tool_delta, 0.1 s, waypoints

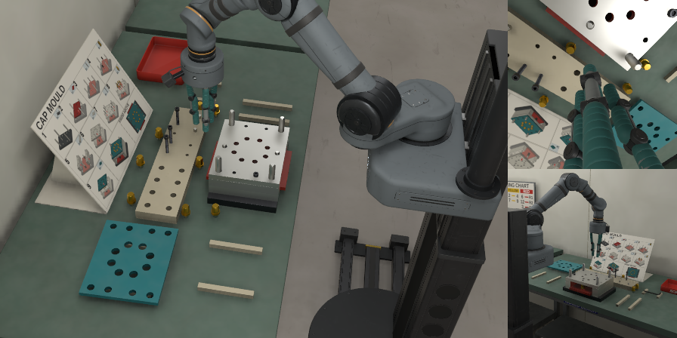R -81 1109 1309, 1 100 0, 96 -1 -29, 27. Base. Camera 1304, 3 70 72, 100 -4 0

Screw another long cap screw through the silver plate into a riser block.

R504480502501500477500 B500500500
